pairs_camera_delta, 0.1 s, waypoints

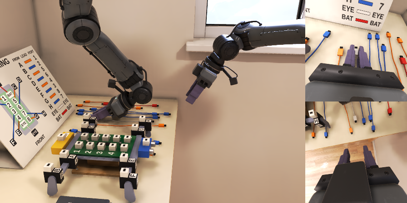R 135 -16 1051, -50 77 39, 13 -38 92, 41. L -215 56 1130, -86 43 27, 10 -38 92, 13. Base. Camera 504, 0 -92 -38

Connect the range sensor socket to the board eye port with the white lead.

R: position x=+0 y=+0 z=+0 | L: position x=+0 y=+0 z=+0 rotation rx=+0.4 ry=-0.2 rz=-0.2 grip=-12 | base forward=+0 left=+0 turn_left=+0.0
